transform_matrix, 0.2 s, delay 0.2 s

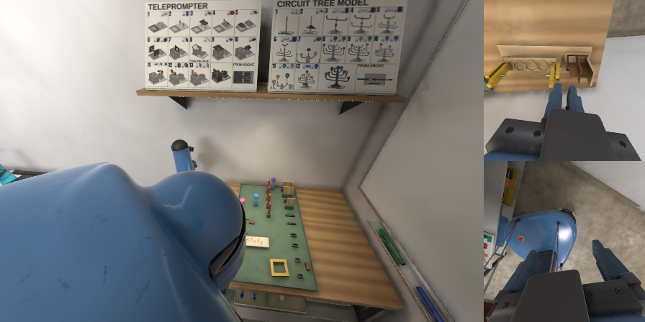R 227 -214 787, 0 0 -100, 0 -100 0, 94. L 175 844 944, 11 19 -98, -65 76 8, 13. Base. Head 60 35. Camera 74 76 1550, 41 71 -57, 87 -50 0
right matrix: 1.000 0.000 -0.002 0.227 0.000 -1.000 -0.002 -0.214 -0.002 0.002 -1.000 0.787; gripper: 0.094
left matrix: -0.755 -0.646 0.106 0.175 -0.623 0.759 0.188 0.844 -0.202 0.075 -0.976 0.944; gripper: 0.013
base: 0.000 0.000 0.000
head: 1.049 0.611

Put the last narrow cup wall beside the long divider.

left matrix: -0.875 -0.471 0.115 0.252 -0.430 0.863 0.266 0.782 -0.224 0.183 -0.957 0.948; gripper: 0.023
